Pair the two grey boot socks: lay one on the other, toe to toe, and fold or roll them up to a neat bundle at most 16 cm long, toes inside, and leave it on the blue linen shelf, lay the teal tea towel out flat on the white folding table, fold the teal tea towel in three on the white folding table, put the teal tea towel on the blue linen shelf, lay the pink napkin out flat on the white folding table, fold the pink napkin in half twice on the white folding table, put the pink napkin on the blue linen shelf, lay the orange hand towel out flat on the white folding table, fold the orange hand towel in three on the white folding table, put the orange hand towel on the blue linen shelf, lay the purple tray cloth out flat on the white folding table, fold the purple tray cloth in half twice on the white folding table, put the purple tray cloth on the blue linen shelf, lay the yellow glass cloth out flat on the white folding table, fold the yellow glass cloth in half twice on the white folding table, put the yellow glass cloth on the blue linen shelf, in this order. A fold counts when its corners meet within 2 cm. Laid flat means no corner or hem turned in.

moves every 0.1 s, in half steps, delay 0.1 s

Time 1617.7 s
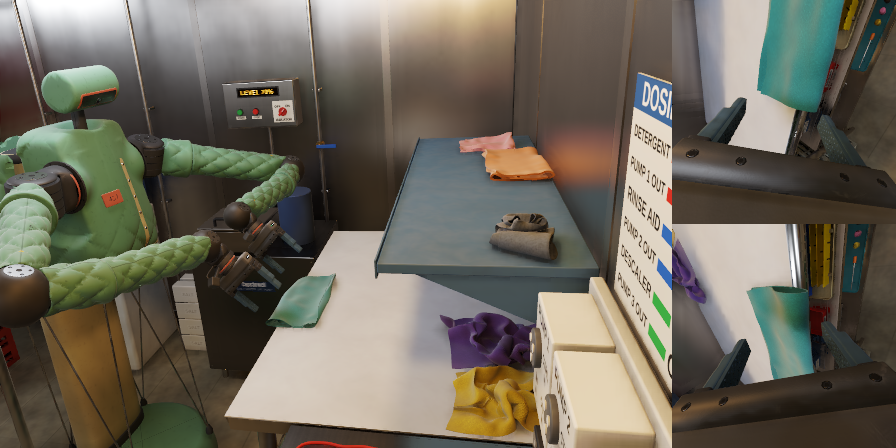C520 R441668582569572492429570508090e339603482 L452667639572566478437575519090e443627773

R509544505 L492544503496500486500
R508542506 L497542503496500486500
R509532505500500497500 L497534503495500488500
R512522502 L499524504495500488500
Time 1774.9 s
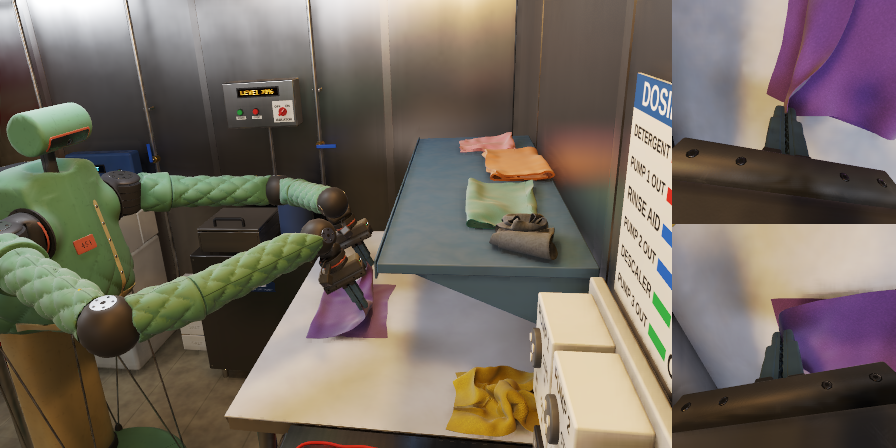C520 R505664555545589498411545504002e377622482 L512664618544589490413545518002e434634736

R507508498498500499500 L508510499
R508514497 L508514499500500497500
R511518496500500497500 L507516498
R511520496 L507518498
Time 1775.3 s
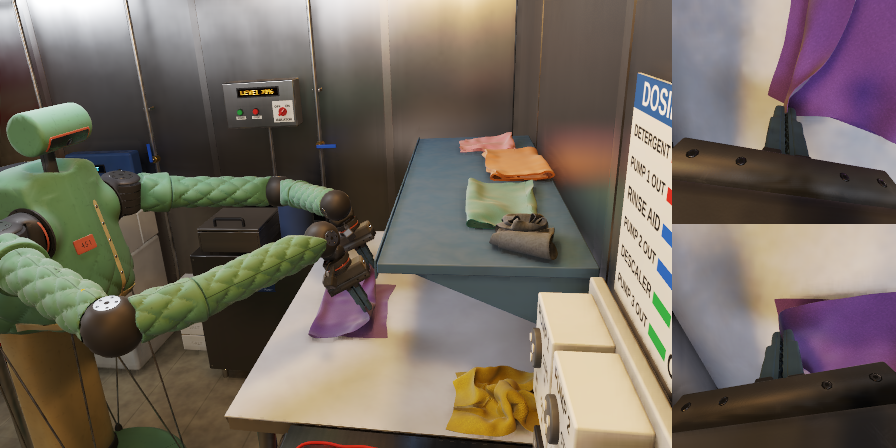C520 R507666555546589498411546504002e378623483 L514667619545589490413546518002e433635736

R505516497 L505516497
R503510497 L504512495500500497500
R501504498 L501506496
hold
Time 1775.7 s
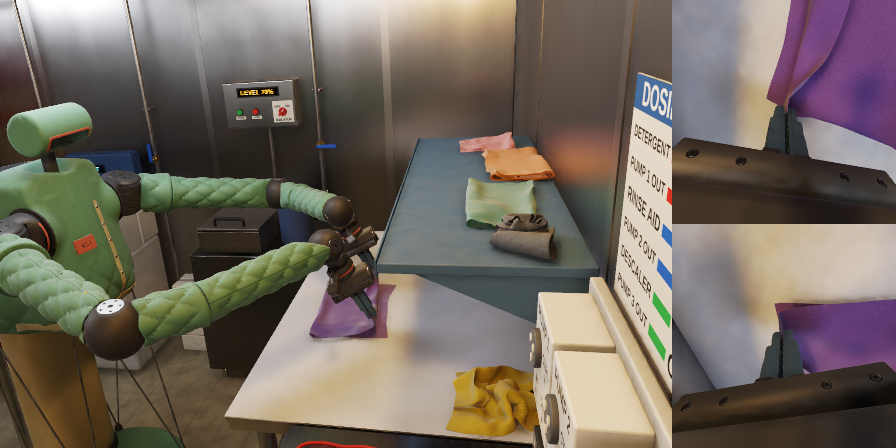C520 R509670555547588498412547504002e379625484 L516671618546588490414547518002e433637735

hold
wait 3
R496496499
hold
hold
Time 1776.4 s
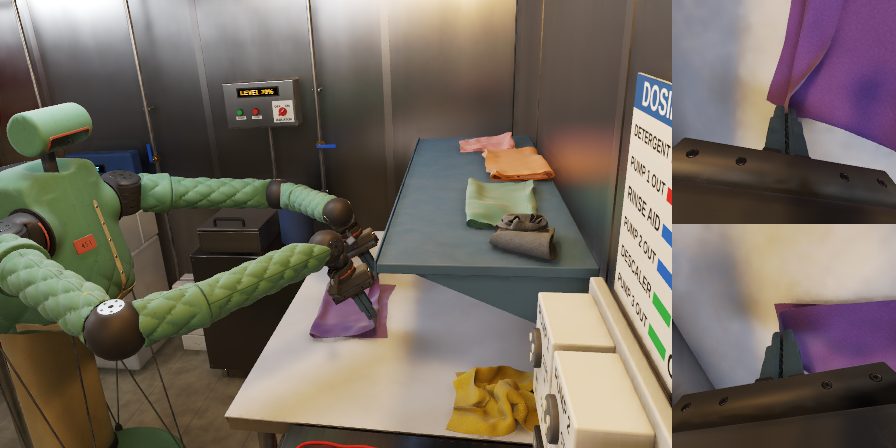C520 R510671555547588498412547504002e379625484 L516672618546588490414547518002e433637735

hold
R500502500 L500500500
R503506500 L504502501
R504510498 L508504499
R504508495501500498514 L508502499500498500515
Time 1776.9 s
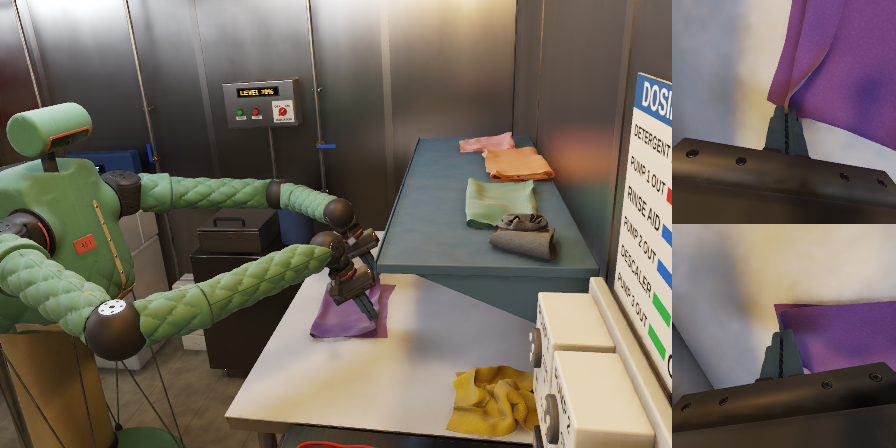C520 R510672555547588498412547504002e379626484 L517672618546588490414547518002e433637735

R501504496501502498505 L507500498500498500505
R501498496498502499508 L504496498500500500508
R501496498498500499500 L503494500
R503496500500498500510 L503494500500500500505
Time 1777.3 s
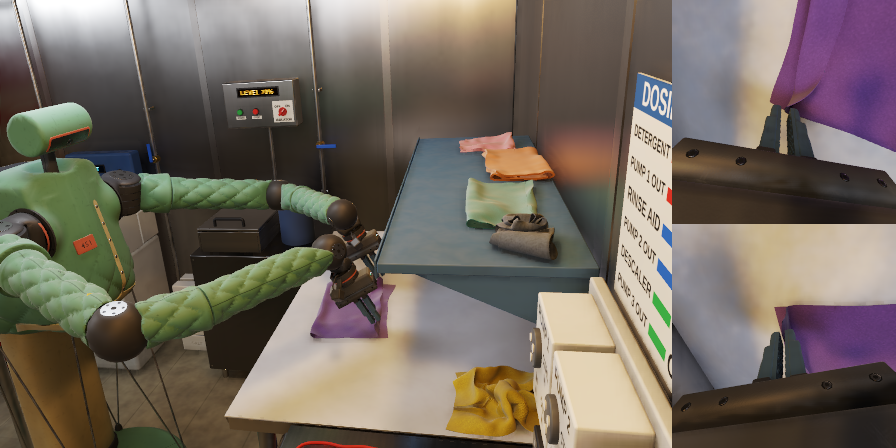C520 R512673554547588497412547504009e379626485 L519673618546588490413547518009e434638734

R501494498501500498500 L504496498
R501494498500500497503 L505496497500500497504
R503496497 L504496498
R504496498 L504496498
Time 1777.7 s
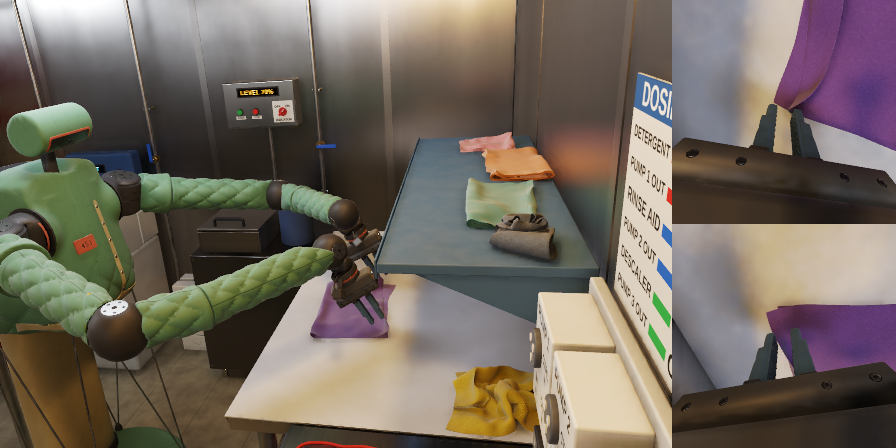C520 R512673554548588498412548504018e380626485 L521673618547588490414548518018e434638734

R510496498501500498500 L507496498500500497500
R513496498 L510496498
R511498496500500497500 L513496498
R514496496500500497504 L515494495500500497504
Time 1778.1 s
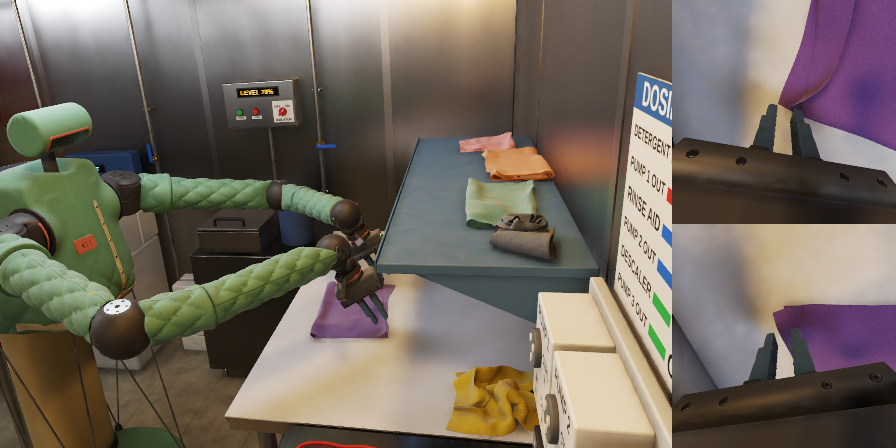C520 R515673554549587498413549504018e381626486 L523673618548587490414549517018e434638733

R514496496500500497500 L515494495e508500478
R514496499500500497500 L515496495500500497500
R515496497500500497500 L515496495
R517494496500500497500 L514498496500500497500
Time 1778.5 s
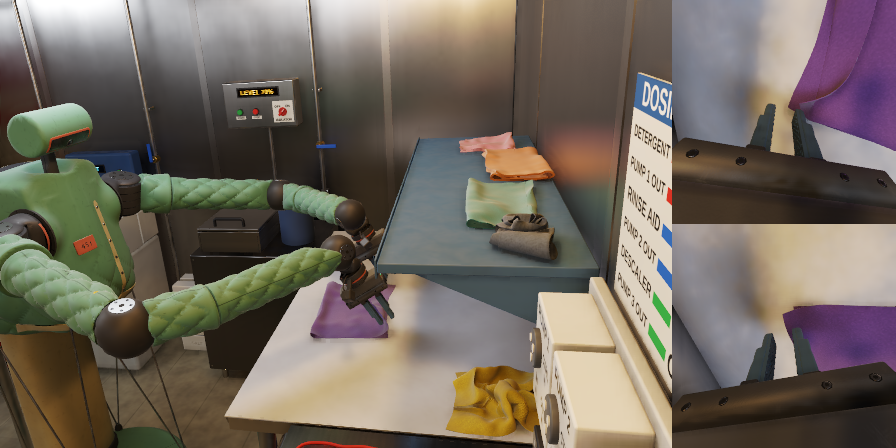C520 R519673553550586498414550504022e382627488 L527673617549586490415550517022e435637731

R514492493501500496500 L514494499498500496500
R512490495500500494500 L513490498498500496500
R512488495498500496503 L511486496498500496503
R513486498500500497500 L512486495500500494500
